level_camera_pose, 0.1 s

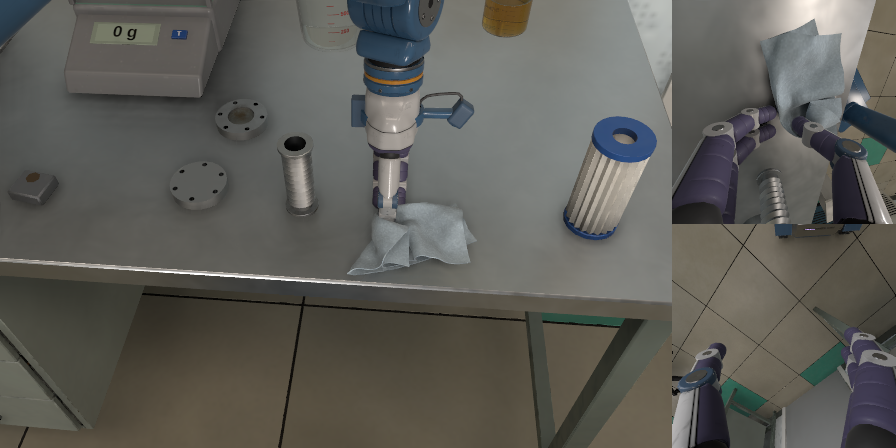R 438 474 106, 0 100 0, -63 0 78, 126, tips 0 -75 146, 12 74 147, -12 74 147. L 40 543 480, -2 97 -24, -10 -24 -97, 17, tips 0 17 145, 12 -16 147, -12 -16 147. Camera 565, -3 77 64, 100 4 0
R609618277500600500437500578126t500500500i500500500m500500500 L510636370498597476490476403017t500500500i500500500m500500500

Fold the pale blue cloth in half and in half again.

R610618277500600500437500578126 L510636370498597476490476403018t500501501m500499501
